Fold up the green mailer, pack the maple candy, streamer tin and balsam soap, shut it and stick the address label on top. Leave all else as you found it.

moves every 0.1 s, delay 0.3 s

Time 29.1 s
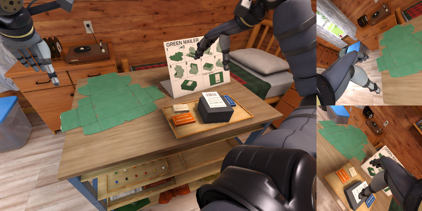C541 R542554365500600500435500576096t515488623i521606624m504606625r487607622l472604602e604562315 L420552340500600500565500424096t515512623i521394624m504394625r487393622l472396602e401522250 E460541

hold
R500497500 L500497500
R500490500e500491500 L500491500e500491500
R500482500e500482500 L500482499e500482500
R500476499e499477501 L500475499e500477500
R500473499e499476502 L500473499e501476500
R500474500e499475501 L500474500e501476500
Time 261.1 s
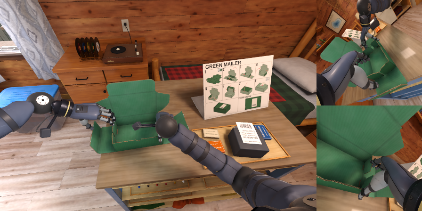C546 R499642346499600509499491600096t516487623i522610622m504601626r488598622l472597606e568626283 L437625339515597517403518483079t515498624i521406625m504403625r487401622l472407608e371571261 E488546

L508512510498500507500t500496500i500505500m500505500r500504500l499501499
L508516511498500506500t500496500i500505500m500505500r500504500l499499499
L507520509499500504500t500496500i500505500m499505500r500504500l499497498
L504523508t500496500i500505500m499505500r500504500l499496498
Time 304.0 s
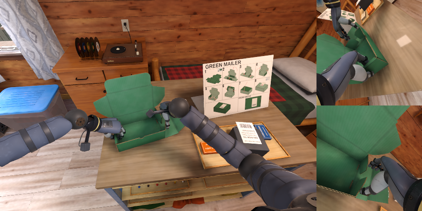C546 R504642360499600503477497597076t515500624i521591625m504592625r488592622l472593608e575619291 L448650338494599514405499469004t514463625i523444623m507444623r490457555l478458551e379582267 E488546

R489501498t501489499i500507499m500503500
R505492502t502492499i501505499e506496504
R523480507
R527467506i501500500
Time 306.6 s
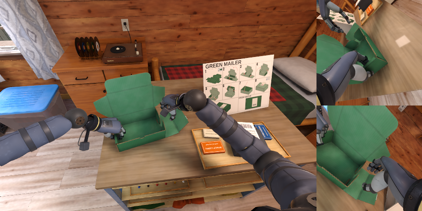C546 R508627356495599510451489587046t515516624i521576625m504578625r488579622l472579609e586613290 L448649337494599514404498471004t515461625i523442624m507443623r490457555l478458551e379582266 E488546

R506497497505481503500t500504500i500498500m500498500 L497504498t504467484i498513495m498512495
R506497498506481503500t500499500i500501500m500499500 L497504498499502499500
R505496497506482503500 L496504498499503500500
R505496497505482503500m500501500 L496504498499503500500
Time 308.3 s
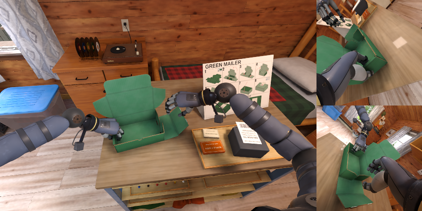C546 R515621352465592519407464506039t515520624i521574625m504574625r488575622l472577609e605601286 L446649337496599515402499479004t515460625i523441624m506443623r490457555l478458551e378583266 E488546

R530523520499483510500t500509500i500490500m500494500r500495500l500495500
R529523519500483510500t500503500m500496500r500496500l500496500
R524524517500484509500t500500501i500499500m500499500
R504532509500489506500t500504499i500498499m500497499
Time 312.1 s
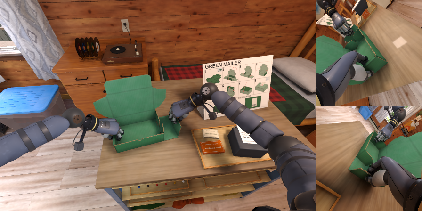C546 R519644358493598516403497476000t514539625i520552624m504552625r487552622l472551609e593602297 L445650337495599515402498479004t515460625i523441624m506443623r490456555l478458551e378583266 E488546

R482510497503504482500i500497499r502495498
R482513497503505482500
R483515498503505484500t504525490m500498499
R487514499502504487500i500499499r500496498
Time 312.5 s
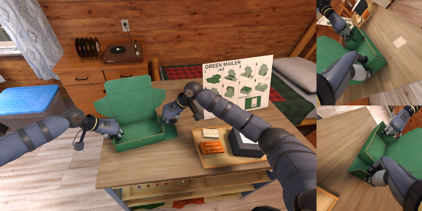C546 R514644356520596522405524481000t514537625i521550624m504552625r487552622l472553610e588600303 L445650337495599515402499479004t515460625i523441624m506443623r490456555l478458551e378583266 E488546

R499506502499501499500m500499500r500496498l500495498
R511498505496499511500t505527490i500501500l499494498
R518492507495499518500
R517491507495498519500
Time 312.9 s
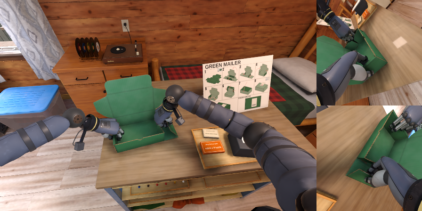C546 R509647355540588525411544486000t513535626i521549623m504551625r487552622l473555610e578600309 L446650337496599515402499479004t515460625i523441624m506443624r490456555l478458551e379583267 E487546

R514490506495498520500i500499500r501495498
R511488505496499518500m501497498
R504486503498500511500i500497499
R494485501499501503500
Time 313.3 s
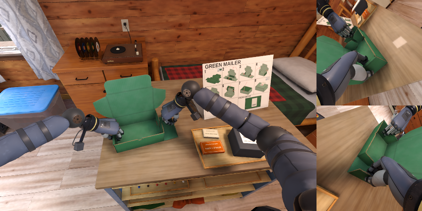C546 R515643356517596521404521480000t514538625i521551624m504552626r487553622l472553610e586599304 L445650337495599515402498479004t515460625i523441624m506443623r490456555l478458551e378583266 E487546

R481484497501502494500
R471485495503503487500m500497499
R466488493503503485500i499498499
R465492493503504486500i499499500
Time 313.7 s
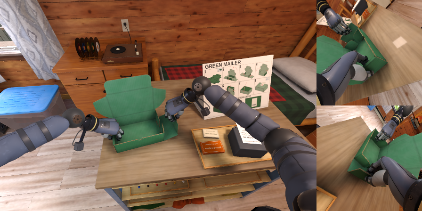C546 R515637357505598518403509479000t515538625i521551624m504552625r487553622l472552610e591599302 L445650337495599515402498479004t515460625i523441624m506443623r490456555l478458551e378583266 E488546

R464496493503504488500m500499499
R466499493503503490500i500494497m499500500
R477501496502503494500t505528489m500501500
Rt506528489i500496498
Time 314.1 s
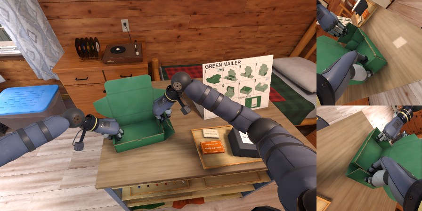C546 R504632353526594522406530483000t514536626i520550624m504551625r487553622l472555610e580596310 L445650337495599515402498479004t515460625i523441624m506443623r490456555l478458551e378583266 E488546

R498503502500502500500l498494498
Ri500497499m500494497l497495499
hold
Rt506527490m500496498
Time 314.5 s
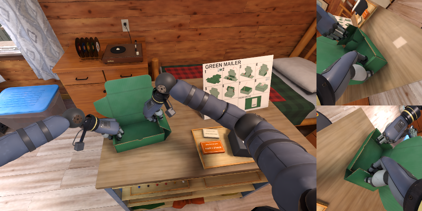C546 R497631351534591524409538485001t513535626i521549623m504552625r487554623l474555610e571595314 L446650337495599515402499479004t515460625i523441624m506443623r490456555l478458551e379583266 E488546

R499500504499501505500t503513496i500499499m501499499r501497499l499498499
R500498506497500511500t500500499i500501500m500501500r500501500l500501500
R507497508496500516500t500499500i500502500m500502500r500502500l500502500
R517498509496500517500t500498500i500503500m500503500r500503500l501501499
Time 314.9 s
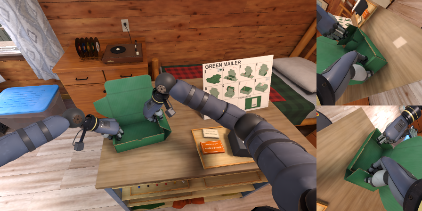C546 R497631351534591524409538485000t513535626i521549623m504551625r487554623l473555611e570595314 L445650337495599515402499479004t515460625i523441624m506443623r490456555l478458551e378583266 E488546

R525499510497500517500t500497500i500504500m500504500r500504500l500505500
R527502510498499517500t500494499i500510501m500509500r500507499l499513499
R527506509498499517500t501486498i500517502m500515500r500512499l498518499
R526509509497499516500t501482498i500520502m500518500r500521499l499518500
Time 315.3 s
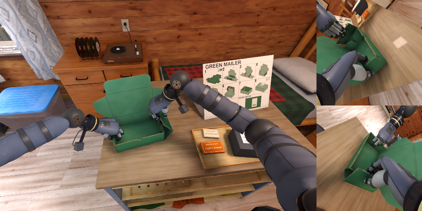C546 R501630353513597519403517482006t514531626i521552623m504554625r487557623l475556610e578597310 L445650337496599515402499479004t515460625i523441624m506443623r490457555l478458551e379583266 E488546

R524512508497498516500t501483499i500522501m500518501r501517500l500516500
R521515507498498516500t501490500i500515500m500515501r501511500l500510500
R517517506498499516500i500509500m500510500r500507499l499507499
R513519505498499515500t500499500
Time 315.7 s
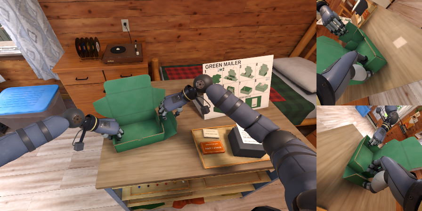C546 R512632357488598516402492480041t515516624i521572625m504572625r487575622l473577610e591600301 L445650337496599515402499479004t515460625i523441624m506443623r490456555l478458551e378583266 E488546

R508520504499499513500
R504522502499499512500r500501500
R500522501498499511500
R499522501498499510500
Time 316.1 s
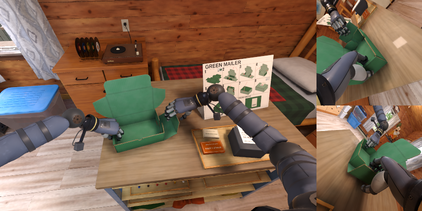C546 R518639358466593513407469479060t515509624i521584626m504584625r487584621l472586609e594605293 L445650337496599515402499479004t515460625i523441624m506443623r490456555l478458551e378583266 E488546

R497520501499499508500
R496519500499498505500
R493513499499499503500e494504501
R489507498499499503500
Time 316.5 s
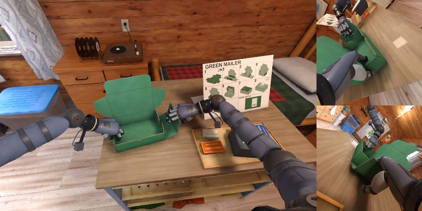C546 R518647358451587511414454478060t515509624i521584626m504585625r487585621l472587609e591611290 L445650337496599515402499479004t515460625i523441624m506443623r490456555l478458551e378583266 E488546

R486503497
R482502496500500502500
R485502497
R492502499t502500500
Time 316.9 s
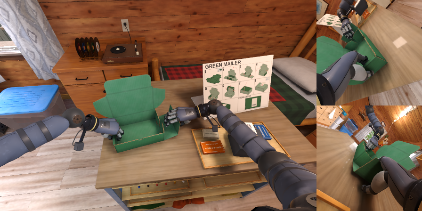C546 R515651357446584509417449477060t514509624i521584626m504585625r488585621l472587609e588613290 L445649337495599515402499479004t515460625i523441624m506443623r490456555l478458551e378583266 E488546

hold
Rt502500501
Ri500501500r500501500l500501500
R498500500499499501500t502490500i500509500m500509500r500509500l500508498
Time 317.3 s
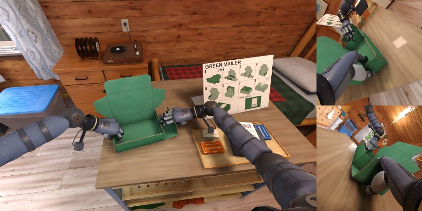C546 R511651356445583509418448477060t514509624i521584626m504585625r488585621l472587609e586614289 L445649337495599515402499479004t515460625i523441624m506443623r490456555l478458551e378583266 E488546

R497496500t502479499i500517500m500517500r500516500l500514495
R494490500499500503500t503475496i500519498m500519500r500518500l500515494
R492486499499500504500t502476493i500513498m500513500
R490483498499498505500t500489496i500507498r500506500
R489482498499497506500t500501501
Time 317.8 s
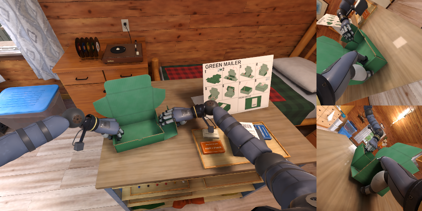C546 R510649356444582508419446477085t515497625i521597626m504597625r487597622l472598606e586614290 L445649337496599515402499479004t515460625i523441624m506443623r490456555l478458551e378583266 E488546

R491484499498497508500t498506503i500499500
R494488499497497511500
R496491500497496514500t499505502
R496492500497496515500t499505502
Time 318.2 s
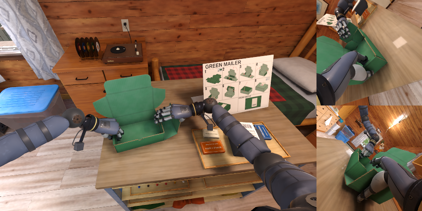C546 R506641354437577506424440476096t517483621i521607624m504606625r487606622l473603603e585615290 L445649337496599515402499479004t515460625i523441624m506443623r490456555l478458551e378583266 E488546

R493491499496495514500t499505502
R488490497496495513500
R484490497496495512500t500504501
R484491497495495512500
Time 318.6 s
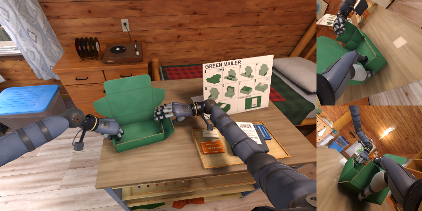C546 R504636353423563499439425475096t515487623i521605624m504606625r487606622l473603603e581617290 L445649337495599515402499479004t515460625i523441624m506443623r490457555l478458551e378583266 E488546

R486494498496496508500
R490497499t501503501e495499503
R494498500500499501500e500499502
hold
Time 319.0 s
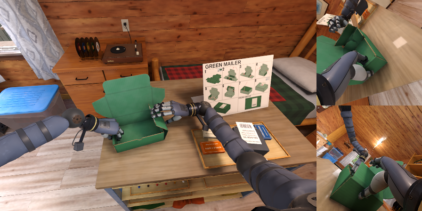C546 R498631351413549489455414476096t514488623i521605624m504606625r487606622l473603603e573618292 L445649337496599515402499479004t515460625i523441624m506443623r490457555l478458551e378583266 E488546

hold
hold
Rt501500500
Rr500498500
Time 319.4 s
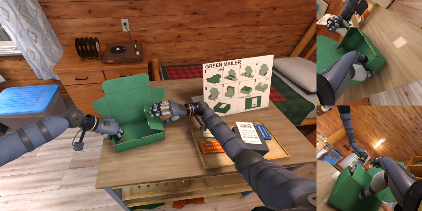C546 R497630350413547488456414475096t515488623i521605624m504606625r487606622l473603603e572618293 L445649337496599515402499479004t515460625i523441624m506443623r490457555l478458551e378583266 E488546

Ri501500500m501500500r500475500l500491504
Rt500501501i502500501m502500500r501445484l503462504
Rm502500500r502442458l506440482
Ri502500500r503464447l505450457
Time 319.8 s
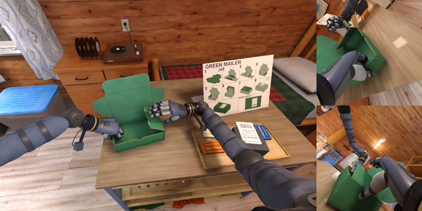C546 R497630350413547488456414475096t515486622i521605624m504606625r487604622l473603603e572618293 L445649337496599515402499479004t515460625i523441624m506443623r490457555l478458551e378583266 E488546

Ri501500500m501500500r501489464l502478458
Rt500503501r501499486l500498477
Rr500500496l501501491
Ri500491501m500495500l501500495
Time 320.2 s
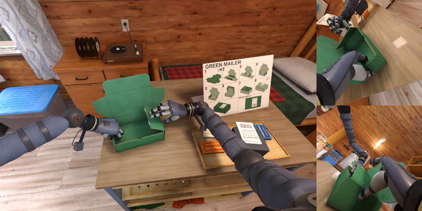C546 R497630350413547488456413475096t515485622i524605624m506606625r490540574l478538576e572618293 L445649337496599515402499479004t515460625i523441624m506443623r490457555l478458551e378583266 E488546

Rl501500497
R499502501t500502501i500493501m500495500
R499502502i500494500m500495500
R499502502499500499500m500495500
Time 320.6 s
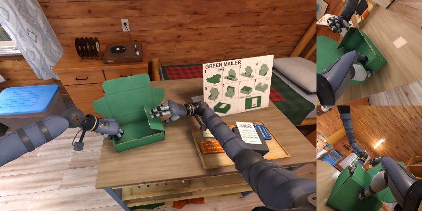C546 R497630350413547488456414475096t515486622i524600625m506604625r490540567l479539561e572618293 L445649337496599515402499479004t515460625i523441624m506443623r490457555l478458551e378583266 E488546

R499502502i500496500m500495500
R499502502500499499500i500495500m500495500
R499502502i500495500m500495500
Ri500495500m500495500
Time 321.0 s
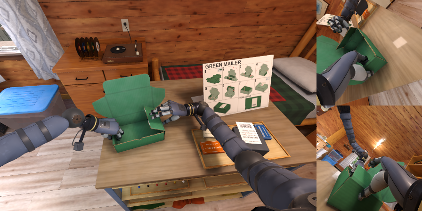C546 R497630350413548488456414476094t515486622i524592625m506598625r490540566l479539560e572618293 L445649337496599515402499479004t515460625i523441624m506443623r490457555l478458551e378583266 E488546

Ri500495500m500495500
R499502502i500495500m500495500
Ri500495500m500495500
R499502502500500499500i500495500m500495500
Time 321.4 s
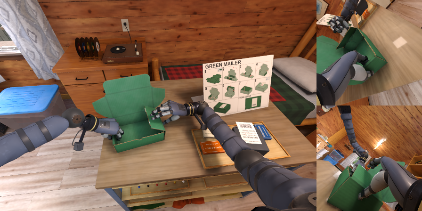C546 R497631351414549487455414475087t515486622i524586625m506591625r490540566l479539560e572618294 L445649337496599515402499479004t515460625i523441624m506443623r490457555l478458551e378583266 E488546

Ri500495500m500495500
R499502502i500495500m500495500
R499502502499499500500i500495500m500495500
Ri500495500m500495500
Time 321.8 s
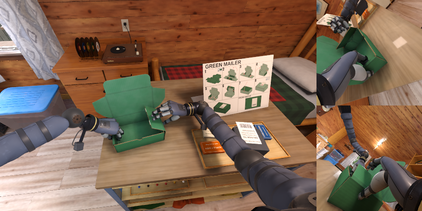C546 R497631351414550488454415475080t515487623i524580625m506585625r490540566l479539560e572618294 L445649337496599515402499479004t515460625i523441624m506443623r490457555l478458551e378583266 E488546

R499502502500500499500i500495500m500495500
R499502502500500499500i500495500m500495500 L498512498
Ri500495500m500495500
Ri500495500m500495500
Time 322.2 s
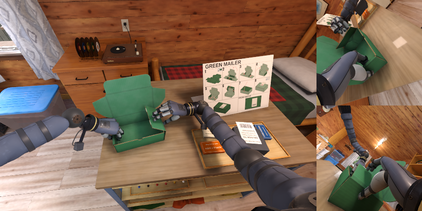C546 R497632351414550487454415475074t515487623i524573625m506578625r490540566l479539560e572617294 L445649337495599515402499479004t515460625i523441624m506443623r490457555l478458551e378583266 E488546

Ri500495500m500495500
Ri500495500m500495500
Ri500495500m500495500
Ri500495500m500495500
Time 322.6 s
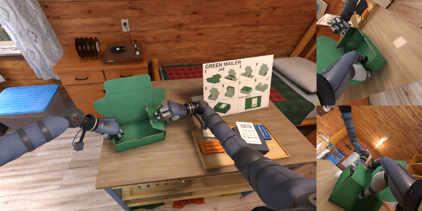C546 R497632351415551487454415475068t515487623i524567625m506572625r490540566l479539560e572617294 L445649337495599515402499479004t515460625i523441624m506443623r490457555l478458551e378583266 E488546

Ri500495500m500495500
Ri500495500m500495500
R498501501500500498500i500494500m500495500
R495500500501500494500i500494500m500495500
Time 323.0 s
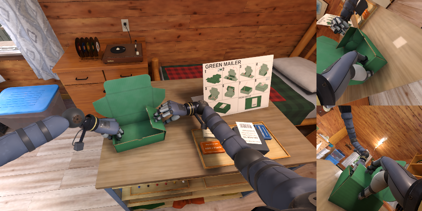C546 R497632351415551487454415475061t515487623i524561626m506566626r490540566l479539560e572617294 L445649337495599515402499479004t515460625i523441624m506443623r490457555l478458551e378583266 E488546

R492499499502500490500i500494500m500495500
R491498499502500488500m500494500
R491499500502500487500i500497499m500494499
R492503500504501485500m500494499
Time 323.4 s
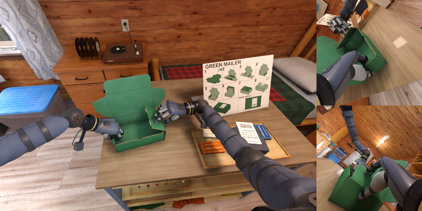C546 R496632351418556487449418474055t515486623i524554626m506559626r490540566l479539560e573617294 L445649337495599515402499479004t515460625i523441624m506443623r490457555l478458551e378583266 E488546

R493507501505502483500t500514503i499495498m500497498r500500499l500500499
R493510501505503481500r500500498l500500498
R494511501505503481500t500512503r500500497e511489507
R494511501505503482500l500501498 Le502501502
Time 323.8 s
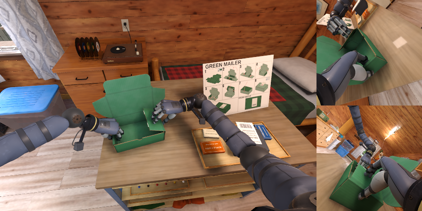C546 R494633350431572491433432471049t515487623i524551625m506552625r490540566l479539560e576615295 L445649337496599515402499479004t515460625i523441624m506443623r490457555l478458551e378583266 E488546

R495512501505503482500i499498500
R496511502505503483500r500501499
R497511502504502485500
R498510502503502487500
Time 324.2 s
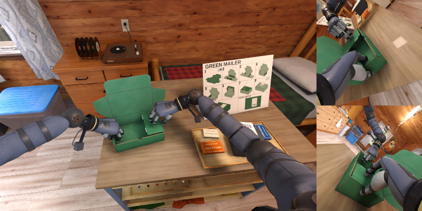C546 R492637350453588500416455470037t514497625i523547624m506551623r490540563l478540558e580610298 L445650337495599515402498479004t515460625i523441624m506443623r490456555l478458551e378582266 E488546

R500509503503502488500
R501508503502501491500
R502507503502501493500
R502508503502501494500
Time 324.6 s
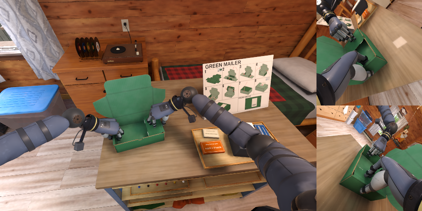C546 R492641351473596507407476471033t515500626i522546624m506551623r490541563l478540557e580607301 L445650337495599515402499479004t515460625i523441624m506443623r490456555l478458551e378582267 E488546

R503508504501501495500
R503507504500500496500
R504507503500500497500
R504507503
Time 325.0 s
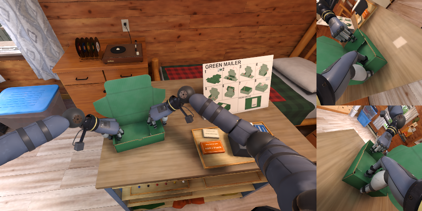C546 R493643351483598510405487472033t515501626i523547625m506551623r490541563l478540557e580605303 L445650337495599515402499479004t515460625i523441624m506443623r490456555l478458551e378582267 E488546

R504506504500500500500
R505506504500500501500t500501500m500499500
R505506504499500502500t500502500i500497499l501500499
R506506503499499502500t500503500m500498500r500500499
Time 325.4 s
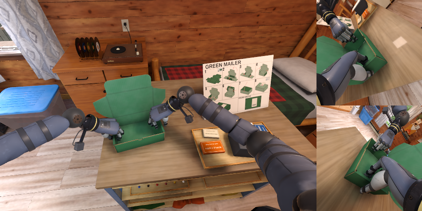C546 R495645352486599511405490472033t515501626i523547625m506551623r490541563l478540557e580605304 L446650337495599515402499479004t515460625i523441624m506443623r490456555l478458551e379582267 E488546

R506506503499499502500t500504500i499495498m500498499
R507507503498499503500t500504500r500500499l500500499
R508508504498500503500t500504501m500498499r500500499l500500499
R507508503499500502500t500504501i497492497r500501499l500500499
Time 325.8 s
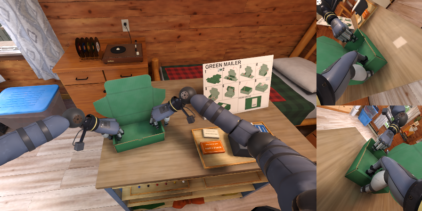C546 R496645352483598510405487471031t515504626i524549625m506550624r490541562l479540556e581605303 L446650337496599515402499479004t515460625i523441625m506443623r490456555l478458551e379582267 E488546

Rt500505500m499496498r500501499l500500499
R506507503t500505500i497490496r500501499
Rt500505500i497490496r500500499l500500499
Rt500504500m500495498
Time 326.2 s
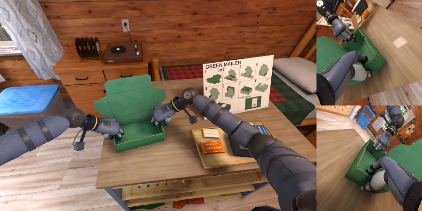C546 R497645352479597509406482471027t515509627i524550626m506551624r490541561l479540555e582606302 L446650337496599515402499479004t515460625i523441625m506443623r490456556l478458551e379582267 E488546

Rt500504500i496489495m500495497r500500499
Rt500491497i499506501m499502500
Rt502506497
Rt503522498i499506501
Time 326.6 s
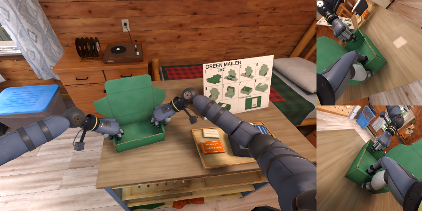C546 R497645352479597509406482471020t515515627i524550626m506550623r490541560l478540554e582606302 L446650337496599515402499479004t515460625i523441625m506443623r490456556l478458551e379582267 E488546

Rt502517501i498502500m500491495
Rt501514500i497501499m500488493
Rt501515499i497499499
Rt500519497i498496498m501488493
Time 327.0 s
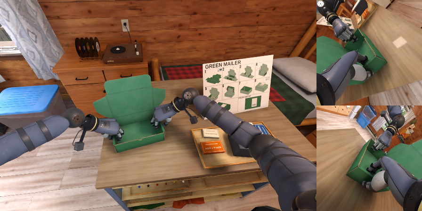C546 R498646353479597509406483471016t517525625i523557627m504555624r490541560l478540554e582606301 L445650337495599515402499479004t515460625i523441625m506443623r490456555l478458551e378582267 E487546

Rt500522495i500493497
Rt500526493i501489496m503488493
Rt499526493m503488493
Rt498527492
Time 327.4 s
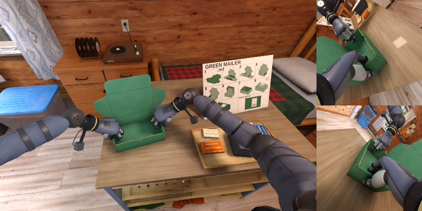C546 R498646352480598509406483471014t516527627i520557626m502555624r490541560l478540554e582606302 L445650337495599515402499479004t515460625i523441625m506443623r490456555l478458551e378582267 E488546

hold
hold
R500504501499500502500t499518495i501496498m500499500r500499506l501499505
R500504501499499503500t501531490i500490496m500494498r500499504l501499503
R500504501498499503500t502541483i498483493m500488494r499500500l500501500
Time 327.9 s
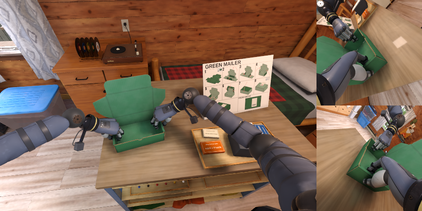C546 R498646353480598509406483471013t517529627i522557626m506556624r490541560l478540554e582606301 L445650337495599515402499479004t515460625i523441625m506443623r490456555l478458551e378582267 E488546

R500504501498499504500t502542482i496480492m499484492l500500497
R499504501498499504500r500500497l501500498
R499503500498499504500r500501497l501501498
R499503501498499504500i497480491l501501498
